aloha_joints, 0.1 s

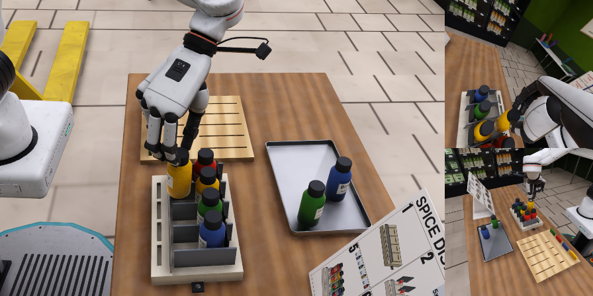R joints 3 11 103 -66 109 94, 491 -150 1047, -2 -1 -100, -59 -81 1, 24, tips 21 44 176, 34 91 178, 8 86 177, -15 61 79, -31 60 72. Torso joints 505. Base. Camera 534 -839 1644, 5 76 -65, 100 -1 6
[0.058, 0.190, 1.794, -1.146, 1.901, 1.647, 0.17, 0.021, 0.044, 0.176, 0.034, 0.091, 0.178, 0.008, 0.086, 0.177, -0.015, 0.061, 0.079, -0.031, 0.060, 0.072, 0.505, 0.000, 0.000, 0.000]

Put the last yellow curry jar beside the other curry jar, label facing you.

[0.058, 0.189, 1.794, -1.147, 1.902, 1.646, 0.07, 0.025, 0.069, 0.168, 0.030, 0.071, 0.171, 0.009, 0.082, 0.176, -0.015, 0.061, 0.079, -0.030, 0.059, 0.072, 0.505, 0.000, 0.000, 0.000]
